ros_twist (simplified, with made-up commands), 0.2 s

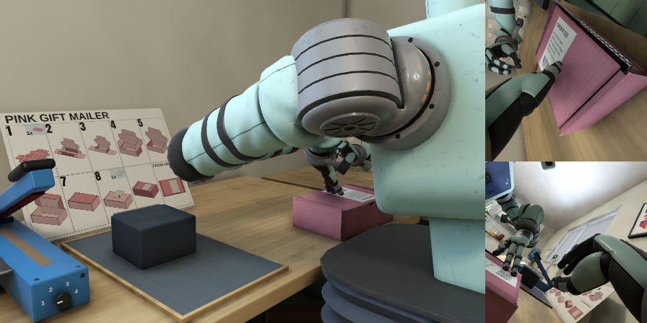R 431 -315 925, -2 88 -47, 7 47 88, 14, tips 12 26 105, 17 53 105, 3 52 105. L 372 -137 870, 36 17 -92, -14 98 12, 26, tips 46 -87 62, 20 -122 81, 4 -130 85. Base. Camera -144 616 1118, 69 -70 -17, -71 -70 1

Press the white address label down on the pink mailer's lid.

right_twist: {linear: {x: 0.001, y: -0.002, z: -0.001}, angular: {x: 0.00, y: 0.00, z: 0.00}}
right_gripper: {position: 0.015}
right_thumb: {thumb_x: 0.000, thumb_y: 0.000, thumb_z: 0.000}
right_index: {index_x: 0.000, index_y: 0.000, index_z: 0.000}
right_middle: {middle_x: 0.000, middle_y: 0.000, middle_z: 0.000}
left_twist: {linear: {x: 0.001, y: 0.002, z: -0.005}, angular: {x: 0.00, y: 0.00, z: 0.00}}
left_gripper: {position: 0.023}
left_thumb: {thumb_x: 0.000, thumb_y: 0.000, thumb_z: 0.000}
left_index: {index_x: 0.003, index_y: -0.004, index_z: -0.009}
left_middle: {middle_x: 0.001, middle_y: 0.005, middle_z: 0.005}
cmd_vel: {linear: {x: 0.000, y: 0.000}, angular: {z: 0.00}}
